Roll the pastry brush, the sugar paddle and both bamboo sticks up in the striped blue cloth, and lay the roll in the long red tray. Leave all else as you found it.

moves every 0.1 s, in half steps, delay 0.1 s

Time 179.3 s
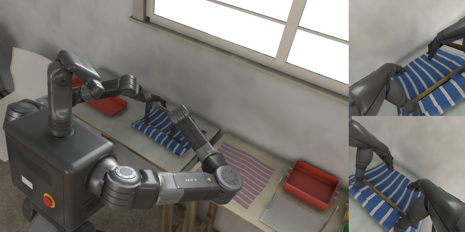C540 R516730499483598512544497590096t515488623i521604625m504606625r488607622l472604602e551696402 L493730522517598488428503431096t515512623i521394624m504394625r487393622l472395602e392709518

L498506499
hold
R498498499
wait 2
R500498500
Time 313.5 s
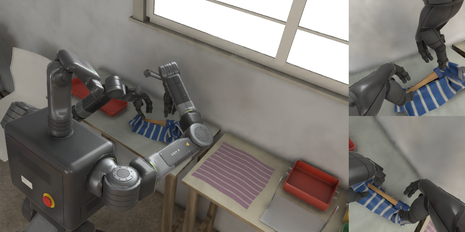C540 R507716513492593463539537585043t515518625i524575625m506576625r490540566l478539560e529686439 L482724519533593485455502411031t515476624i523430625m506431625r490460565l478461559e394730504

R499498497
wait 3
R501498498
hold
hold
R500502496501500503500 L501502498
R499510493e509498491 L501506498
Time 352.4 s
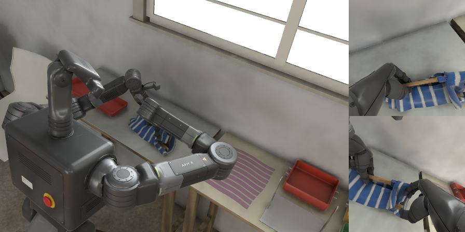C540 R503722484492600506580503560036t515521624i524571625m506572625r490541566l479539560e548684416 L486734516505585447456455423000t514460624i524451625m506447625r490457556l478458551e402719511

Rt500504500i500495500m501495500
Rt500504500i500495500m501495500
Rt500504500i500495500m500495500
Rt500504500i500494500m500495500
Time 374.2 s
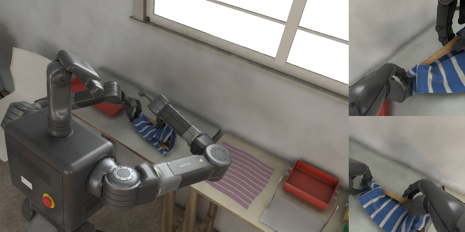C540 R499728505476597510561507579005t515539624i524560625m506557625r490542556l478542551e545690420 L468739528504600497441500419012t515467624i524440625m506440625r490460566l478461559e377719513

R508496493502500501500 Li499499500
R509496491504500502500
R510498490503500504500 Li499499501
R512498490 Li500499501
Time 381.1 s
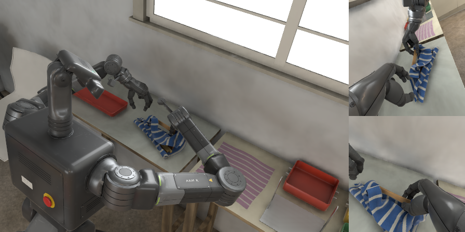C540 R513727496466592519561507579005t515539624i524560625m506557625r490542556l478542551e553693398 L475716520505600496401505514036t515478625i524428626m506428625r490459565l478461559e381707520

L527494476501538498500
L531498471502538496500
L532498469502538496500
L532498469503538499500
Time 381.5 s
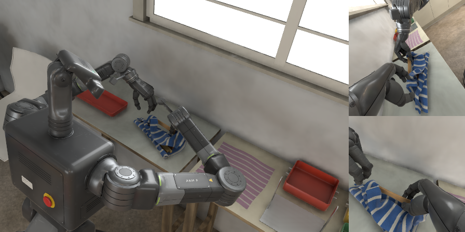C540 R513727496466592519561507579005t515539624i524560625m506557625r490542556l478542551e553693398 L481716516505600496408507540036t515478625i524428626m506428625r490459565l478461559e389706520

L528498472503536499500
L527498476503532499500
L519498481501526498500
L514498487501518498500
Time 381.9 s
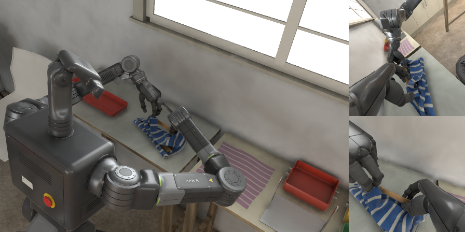C540 R513727496466592519561507579005t515539624i524560625m506557625r490542556l478542551e553693398 L487716511505600496421506561036t515478625i524428626m506428625r490459565l478461559e399704519

L505498491
L500498496
L498498499500500500500
hold
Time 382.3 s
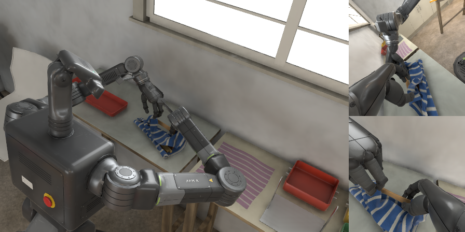C540 R513727496466592519561507579005t515539624i524560625m506557625r490542556l478542551e553693398 L489716509505600496424507565036t515478625i524428626m506428625r490459565l478461559e402704518

hold
L499502497
L501508498
L504518497
L505524496
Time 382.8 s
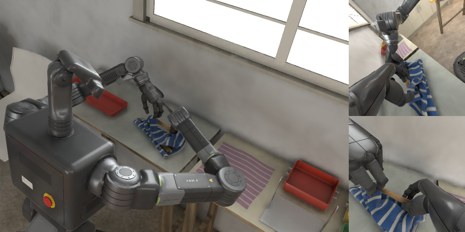C540 R513727496466592519561507579005t515539624i524560625m506557625r490542556l478542551e553693398 L489716509505600496424507565036t515478625i524428626m506428625r490459566l478461559e402704518

L506530494
L506532494
L503526495
L502516496
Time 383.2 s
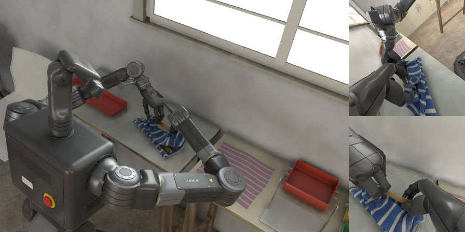C540 R513727496466592519561507579005t515539624i524560625m506557625r490542556l478542551e553693398 L490722509505600496424507565036t515478625i524428626m506428625r490459566l478461559e402707517

Le497498501
hold
hold
hold
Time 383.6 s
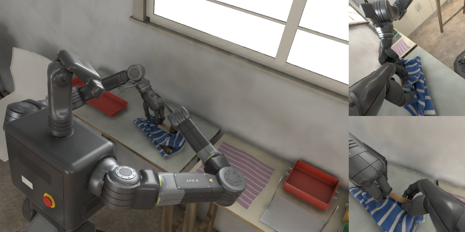C540 R513727496466592519561507579005t515539624i524560625m506557625r490542556l478542551e553693398 L491725508505600496424507565036t515478625i524428626m506428625r490459565l478461559e402708517

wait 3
Rt502518493i499492498m500490496r500501500 Lt500494500i500505500m500505500
Rt503528487i498487496m499486493 Lt500493500i500506500
Rt504530485i498486495m499485492 Li500506500m500505500
Rm499485492 Lt500495500i500506500m500505500
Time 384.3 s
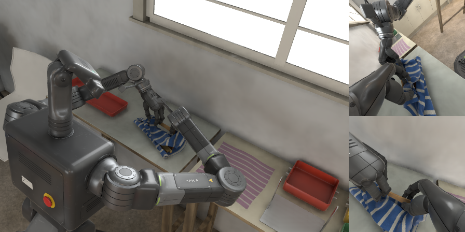C540 R513727496466592519561507579003t515540624i524560625m506557625r490543556l478542551e553693398 L491725508505600496424507565026t515473625i524433626m506432625r490459566l478461559e402708517

Lt500495500i500506500m500505500
Li500506500m500505500
Lt500495500i500506500m500505500
Lt500495500i500506500m500505500
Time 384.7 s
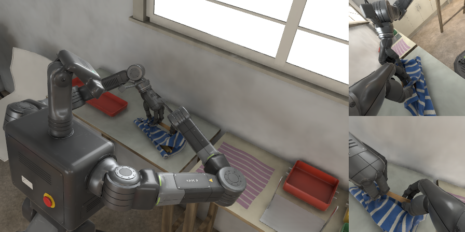C540 R513727496466592519561507579003t515540624i524559625m506557625r490543556l478542551e553693398 L491725508505600496424507565014t515468625i524440626m506438625r490459566l478461559e402708517

Lt500495500i500506500m500505500
Lt500495500i500507500m500506500
Lt500495500i500507500m500506500
Lt500494499i500507498m500506499
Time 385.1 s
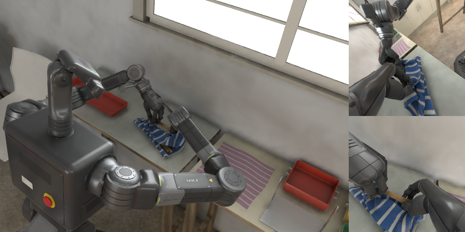C540 R513727496466592519561507579003t515540624i524559625m506557625r490543556l478542551e553693398 L491725508505600496424507565001t515462625i524447626m506445626r490459566l478461559e402708517

Lt500493499m500506499
Lm500506500
Lt500498499
Lt501487495i497505498m499506496
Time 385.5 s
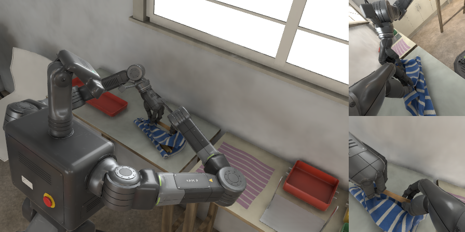C540 R513727496466592519561507579003t515540624i524559625m506557625r490543556l478542551e553693398 L491725508505600496424507565000t515461626i525450625m507449627r490459566l478461559e402708517

Lt503475490i495510496m499511493r500500497l501499498
Lt505464483i494515493m498515490l501499497
Lr500500497
Lr500500497l501500498
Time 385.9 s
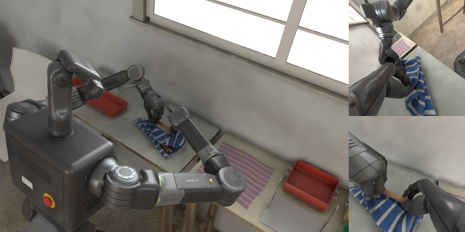C540 R513727496466592519561507579003t515540624i524559625m506557625r490543556l478542551e553693398 L491725508505600496424507565000t515460625i525451625m508449626r490459563l479460557e402708517

Ll500500498
Lr500500497l500500498
Ll500500498
L497498501498502499500r500499497l500499498
L494498503l500499498
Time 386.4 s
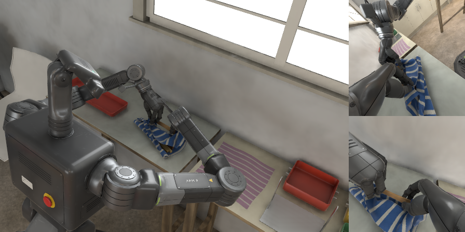C540 R513727496466592519561507579003t515540624i524559625m506557625r490543556l478542551e553693398 L491725508505600496424507565000t515459625i526451625m507449626r490459559l479460554e402708517

L492498507r500499498l500499498
L491496509r500499498
L492494511l500499499
L492494511r500499499l500499499
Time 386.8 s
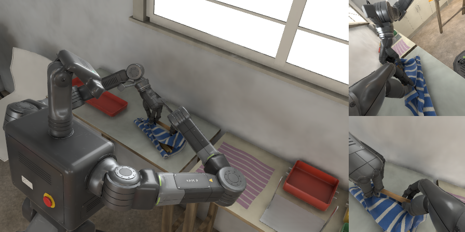C540 R513727496466592519561507579003t515540624i524559625m506557625r490543556l478542551e553693398 L489724510506600495425507566000t515459625i526451625m507449626r490458557l478459552e401708517

L490496510
L491496509
L491496509
L490496510m497517490
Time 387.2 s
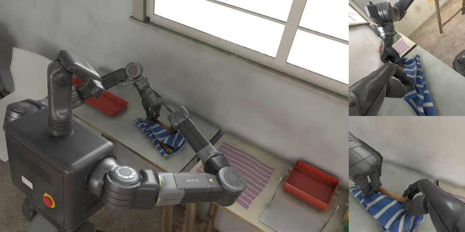C540 R513727496466592519561507579003t515540624i524559625m506557625r490543556l478542551e553693398 L488724512506600495425508566000t515459625i526451625m507448626r490458556l478458551e400707518

L490498510
R501498498500500500500 L490498510
L489498512
L491496513
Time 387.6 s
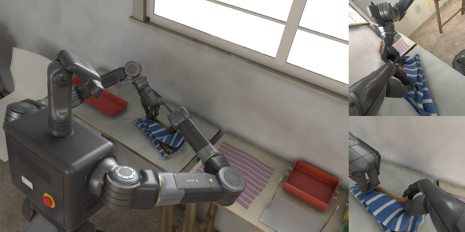C540 R513727496465592519561507579003t516540624i524559625m506557625r490543556l478542551e553693398 L487724514506600495425508566000t515458625i526451625m507447626r490458556l478458551e399707518

L491496513
L491496513
L491498513
L491498513
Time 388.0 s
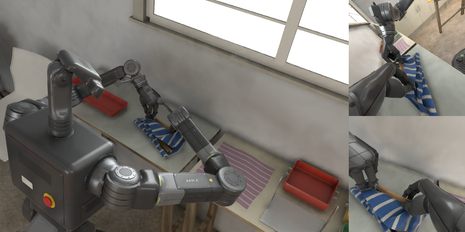C540 R512727496465592519561507579003t516540624i524560625m506557625r490543556l478542551e553694398 L486724516506600495425508566000t514458624i526451625m507447627r490458556l478458551e399707518

L491498513
L489498512
L489498512t505468484
L489498512
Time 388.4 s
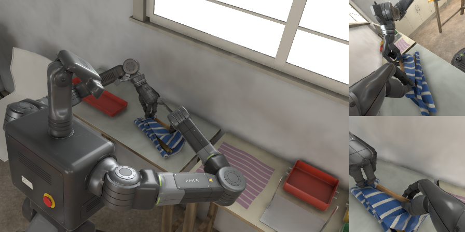C540 R512727496465592519561507579003t517540624i524560625m506556625r490543556l478542551e553694398 L484724518506600495425508566000t514457624i526451625m508446627r490458556l478458551e398706518

L489498512
L487498511
L487498511
L486498513
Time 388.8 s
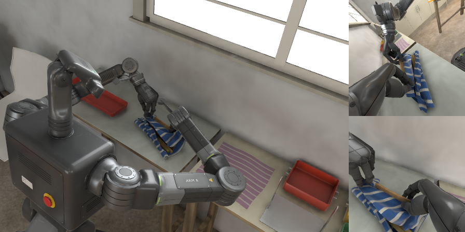C540 R512727496465592519561507579003t517541624i524560625m506556625r490543556l478542551e553694399 L483724520506600495425508566000t514457624i526451625m508446627r490458556l478458551e397706519

L488498514
L486498513
L486500513
L486500513
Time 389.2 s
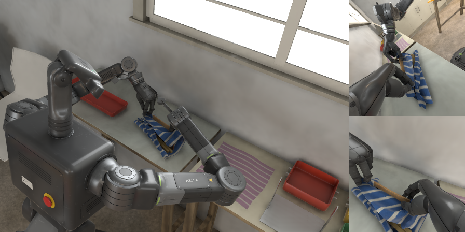C540 R512727496465592519561507579003t518541624i524560625m506556625r490543556l478542551e553694399 L482724521506600495425508566000t514456624i526451625m508445627r490458556l478458551e396706519

L485500515
L486498513
L487498511
L486500513
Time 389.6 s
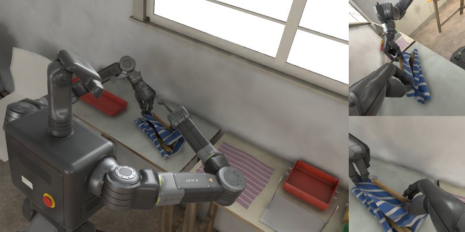C540 R512727496465592519561507579003t518541624i524560625m506556625r490543556l478542551e553694399 L480724523506600495425508566000t514456624i526451625m508446627r490457556l478458551e395706519

L486500513
L488500510
L491498509
L493498505
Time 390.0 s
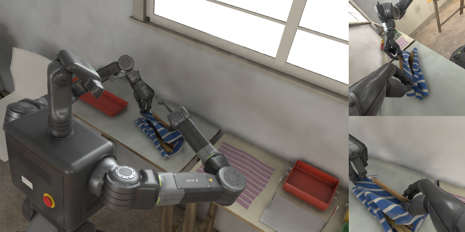C540 R512727496465592519561507579003t518541624i524560625m506556625r490543556l478542551e553694399 L478724525506600495425508566000t514456624i526451625m508446627r490457556l478458551e393706519

hold
hold
hold
hold
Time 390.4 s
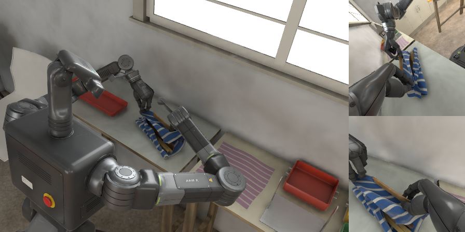C540 R512727496465592519561507579003t518541624i524560625m506556625r490543556l478542551e553694398 L478724526506600495425508566000t514456624i526451625m508446627r490457556l478458551e393706519

hold
hold
hold
hold
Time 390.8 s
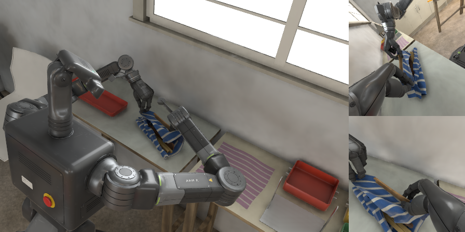C540 R512727496465592519561507579002t519540624i524561625m506555625r490543556l478542551e553694398 L478724526506600495425508566000t514456624i526451625m508446627r490457556l478458551e393706519

hold
hold
hold
hold
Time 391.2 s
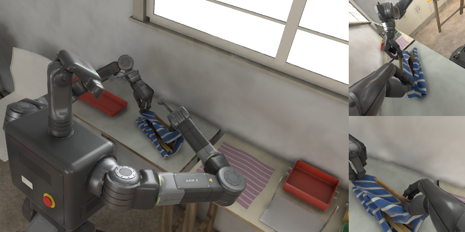C540 R512727496465592519561507579002t519540624i524561625m506555625r490543556l478542551e553694398 L478724526506600495425508566000t514456624i526451625m508446627r490457556l478458551e393706519

hold
hold
hold
hold
hold
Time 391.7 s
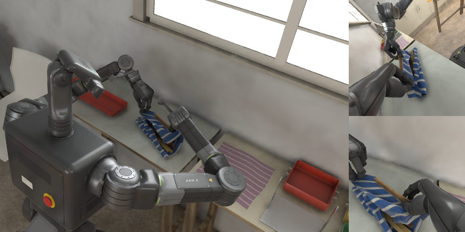C540 R512727496465592519561507579002t519540624i524561625m506555625r490543556l478542551e553694398 L478724526506600495425508566000t514456624i526451625m508446627r490457556l478458551e393706519

hold
hold
L497500501
L495504502
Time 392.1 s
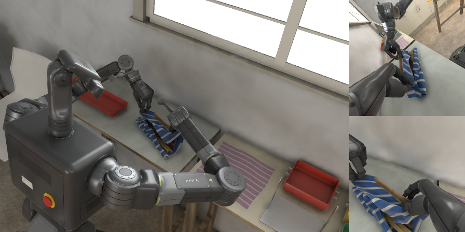C540 R512727496465592519561507579002t519540624i524561625m506555625r490543556l478542551e553694398 L478724526506600495425508566000t514456624i526451625m508446627r490457556l478458551e393706519

L494510503
L493512505
L493512505
L491510504
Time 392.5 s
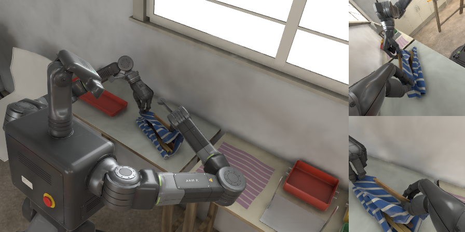C540 R512727496465592519561507579002t519540624i524561625m506555625r490543556l478542551e553694398 L478726526506600495425508566000t514456624i526451625m508446627r490457556l478458551e393707519

L491510504
L491510504
L491512504
L492512507
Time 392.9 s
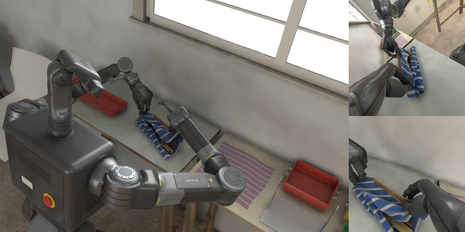C540 R512727496465592519561507579002t519540624i524561625m506555625r490543556l478542551e553694399 L477728527506600495425508566000t514456624i526451625m508446627r490457556l478458551e392708519

L492510507502500501500
L493508505
hold
hold
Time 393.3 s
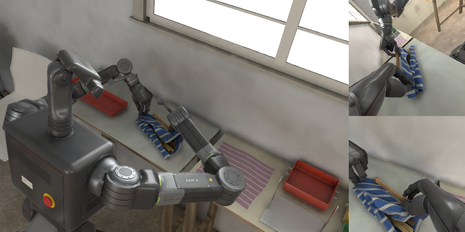C540 R512727496465592519561507579002t520540624i524561625m506555625r490543556l478542551e553694399 L476730527506600495425508566000t514456624i526451625m508446627r490457556l478458551e391708518

hold
hold
L495498502
hold
